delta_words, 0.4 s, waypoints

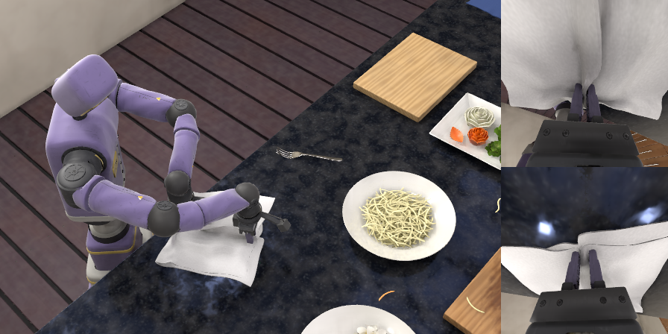R -90 1426 994, 0 100 2, -25 1 -97, 13. L -265 1426 1040, 0 100 0, -25 0 -97, 6. Camera 1440, -5 75 65, 100 6 0

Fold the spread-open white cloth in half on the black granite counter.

R tipnear 1 close 6 L cw 1 close 1
